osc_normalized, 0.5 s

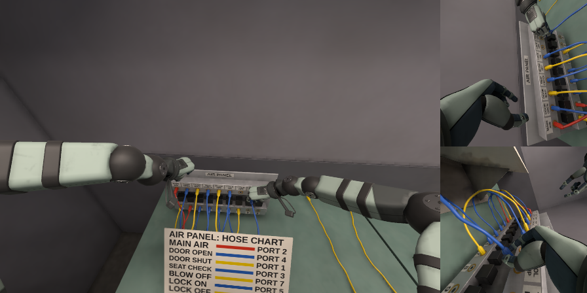R 545 -88 1025, 30 14 -94, -7 99 12, 3, tips 13 29 104, 14 50 106, 6 38 53, -8 36 47. L 497 180 1202, 35 32 -88, -77 63 -8, 17, tips 12 -19 105, 13 -60 105, 5 -36 62, -8 -34 55. Base. Camera 143 9 1593, 81 9 -58, 11 -99 0

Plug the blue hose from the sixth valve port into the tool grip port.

[0.020, -0.010, 0.019, -0.008, -0.060, -0.061, 1.00, 0.005, -0.005, 0.006, 0.000, 0.000, 0.000, 0.000, 0.000, 0.000, 0.000, 0.000, 0.000, 0.000, 0.000, 0.000, 0.000, 0.000, 0.000, 0.57, 0.000, 0.000, 0.000, 0.000, 0.000, 0.000, 0.000, 0.000, 0.000, 0.000, 0.000, 0.000, 0.000, 0.000, 0.000]
